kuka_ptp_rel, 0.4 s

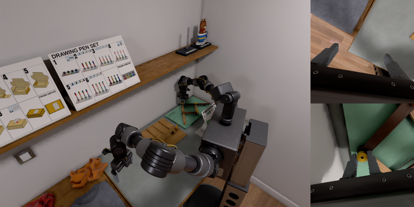R joints 92 51 -121 46 -69 20 7, 544 -626 64, -1 0 -100, -99 14 0, 24. L joints -21 139 21 107 -65 40 135, 447 448 360, 0 0 -100, 0 -100 0, 110. Torso joints 715. Base. Camera 7 826 1201, 42 -69 -59, -87 -49 -4

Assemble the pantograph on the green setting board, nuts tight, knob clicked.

R: PTP_REL {A1 -3.69, A2 -0.10, A3 10.04, A4 -4.25, A5 -5.07, A6 -5.25, A7 31.25}
R: GRIP(21.3)
